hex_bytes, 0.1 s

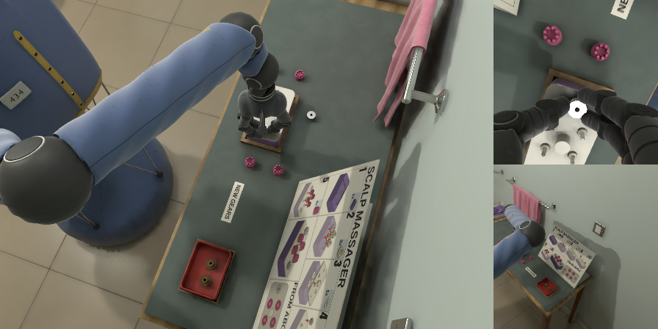R -13 1026 511, 1 100 0, -100 1 6, 10, tips 0 -18 177, 15 11 178, -15 17 177. Camera 1114, -5 93 37, 100 5 0

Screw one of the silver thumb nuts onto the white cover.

80680C8027F37FEA63FFF800800800800800800800800800
